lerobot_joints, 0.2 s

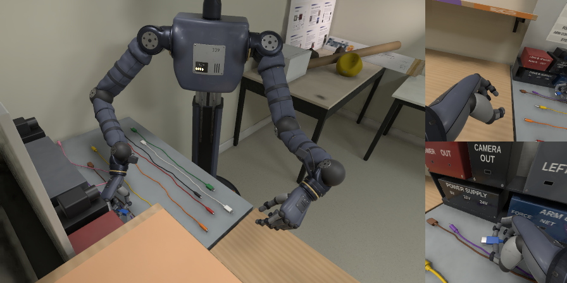R joints 12 45 -41 96 4 -42 102, 545 -260 27, 31 43 -85, 81 -58 0, 3, tips 17 33 107, 26 58 109, 6 44 63, -10 41 57, -22 41 51. L joints 40 16 1 64 63 -81 -6, 646 190 203, -21 -67 -71, -96 29 0, 17, tips 15 -24 125, 15 -69 125, 6 -43 74, -10 -40 66, -21 -39 60. Torso joints 761. Base. Camera 1110 37 786, -81 0 -59, -4 100 6
{"right_j1.pos": 12.1, "right_j2.pos": 44.9, "right_j3.pos": -41.4, "right_j4.pos": 96.5, "right_j5.pos": 3.7, "right_j6.pos": -42.3, "right_j7.pos": 101.5, "right_grip.pos": 3, "right_thumb_x.pos": 16.5, "right_thumb_y.pos": 33.1, "right_thumb_z.pos": 106.6, "right_index_x.pos": 25.8, "right_index_y.pos": 58.0, "right_index_z.pos": 108.8, "right_middle_x.pos": 6.5, "right_middle_y.pos": 44.5, "right_middle_z.pos": 62.9, "right_ring_x.pos": -9.5, "right_ring_y.pos": 41.3, "right_ring_z.pos": 57.0, "right_little_x.pos": -21.5, "right_little_y.pos": 41.3, "right_little_z.pos": 51.4, "left_j1.pos": 39.8, "left_j2.pos": 16.0, "left_j3.pos": 0.8, "left_j4.pos": 64.3, "left_j5.pos": 62.6, "left_j6.pos": -81.3, "left_j7.pos": -6.0, "left_grip.pos": 18, "left_thumb_x.pos": 15.1, "left_thumb_y.pos": -24.0, "left_thumb_z.pos": 124.5, "left_index_x.pos": 15.4, "left_index_y.pos": -68.9, "left_index_z.pos": 125.1, "left_middle_x.pos": 6.4, "left_middle_y.pos": -43.3, "left_middle_z.pos": 74.3, "left_ring_x.pos": -9.9, "left_ring_y.pos": -40.3, "left_ring_z.pos": 66.1, "left_little_x.pos": -21.3, "left_little_y.pos": -39.1, "left_little_z.pos": 59.7, "t1.pos": 760.9, "forward.pos": 0.0, "left.pos": 0.0, "turn_left.pos": 0.0}

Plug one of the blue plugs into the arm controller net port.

{"right_j1.pos": 12.2, "right_j2.pos": 45.0, "right_j3.pos": -41.4, "right_j4.pos": 96.7, "right_j5.pos": 4.0, "right_j6.pos": -42.4, "right_j7.pos": 101.4, "right_grip.pos": 0, "right_thumb_x.pos": 19.1, "right_thumb_y.pos": 44.8, "right_thumb_z.pos": 100.5, "right_index_x.pos": 21.0, "right_index_y.pos": 45.4, "right_index_z.pos": 100.4, "right_middle_x.pos": 6.5, "right_middle_y.pos": 44.5, "right_middle_z.pos": 62.7, "right_ring_x.pos": -10.6, "right_ring_y.pos": 42.2, "right_ring_z.pos": 56.1, "right_little_x.pos": -21.5, "right_little_y.pos": 42.1, "right_little_z.pos": 50.5, "left_j1.pos": 39.8, "left_j2.pos": 16.0, "left_j3.pos": 0.8, "left_j4.pos": 64.3, "left_j5.pos": 62.6, "left_j6.pos": -81.3, "left_j7.pos": -6.0, "left_grip.pos": 18, "left_thumb_x.pos": 15.3, "left_thumb_y.pos": -23.9, "left_thumb_z.pos": 124.6, "left_index_x.pos": 15.4, "left_index_y.pos": -69.3, "left_index_z.pos": 125.4, "left_middle_x.pos": 6.3, "left_middle_y.pos": -43.3, "left_middle_z.pos": 74.8, "left_ring_x.pos": -10.0, "left_ring_y.pos": -40.3, "left_ring_z.pos": 65.3, "left_little_x.pos": -20.6, "left_little_y.pos": -38.6, "left_little_z.pos": 59.9, "t1.pos": 760.9, "forward.pos": 0.0, "left.pos": 0.0, "turn_left.pos": 0.0}
